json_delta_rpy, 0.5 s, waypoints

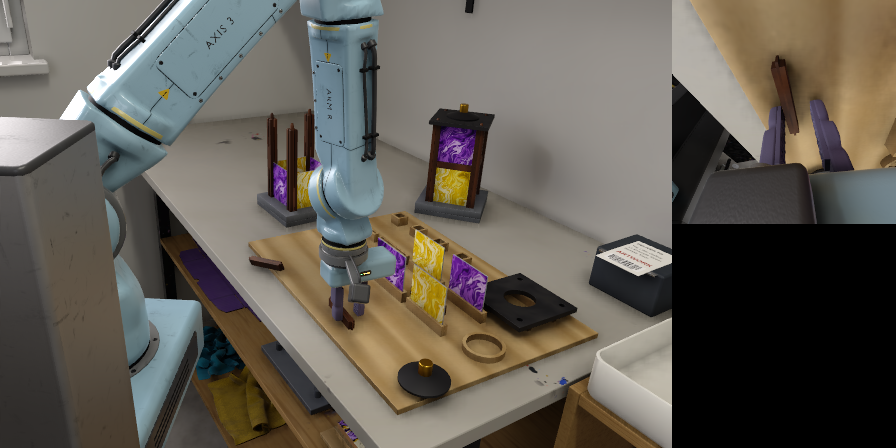R 236 -300 27, 0 0 -100, 45 -89 0, 24. Base. Camera -494 -298 504, 91 1 -42, 3 -100 3

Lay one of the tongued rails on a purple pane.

{"arm": {"position": {"x": -0.7, "y": 0.6, "z": 0.0}, "rotation": {"roll": -0.1, "pitch": 0.0, "yaw": -0.5}, "grip": 0.00}}
